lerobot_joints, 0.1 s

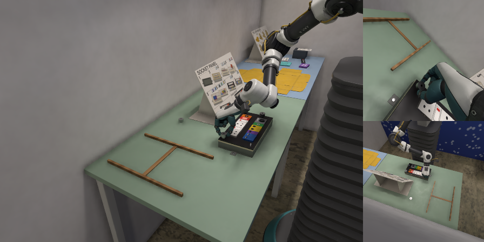R joints -44 44 115 -6 -73 107, 196 -480 67, 0 0 -100, 27 -96 0, 10, tips 14 29 125, 16 63 126, 7 44 69, -10 41 63, -21 41 56. Torso joints 454. Base. Camera 963 -96 599, -69 -54 -48, -60 80 -4
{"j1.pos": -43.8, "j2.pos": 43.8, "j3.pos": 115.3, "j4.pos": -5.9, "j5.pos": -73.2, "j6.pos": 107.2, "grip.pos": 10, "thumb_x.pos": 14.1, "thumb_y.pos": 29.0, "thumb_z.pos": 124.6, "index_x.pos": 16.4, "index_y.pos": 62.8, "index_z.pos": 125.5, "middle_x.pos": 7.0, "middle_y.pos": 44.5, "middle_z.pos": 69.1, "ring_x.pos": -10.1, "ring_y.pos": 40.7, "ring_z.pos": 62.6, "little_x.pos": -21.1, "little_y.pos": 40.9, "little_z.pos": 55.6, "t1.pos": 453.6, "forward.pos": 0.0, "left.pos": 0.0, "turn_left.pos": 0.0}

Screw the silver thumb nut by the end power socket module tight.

{"j1.pos": -43.7, "j2.pos": 43.8, "j3.pos": 115.3, "j4.pos": -5.9, "j5.pos": -73.3, "j6.pos": 107.1, "grip.pos": 14, "thumb_x.pos": 15.5, "thumb_y.pos": 25.4, "thumb_z.pos": 124.6, "index_x.pos": 15.3, "index_y.pos": 67.0, "index_z.pos": 125.6, "middle_x.pos": 7.0, "middle_y.pos": 44.4, "middle_z.pos": 68.3, "ring_x.pos": -10.1, "ring_y.pos": 40.7, "ring_z.pos": 62.8, "little_x.pos": -20.9, "little_y.pos": 40.9, "little_z.pos": 55.6, "t1.pos": 453.6, "forward.pos": 0.0, "left.pos": 0.0, "turn_left.pos": 0.0}
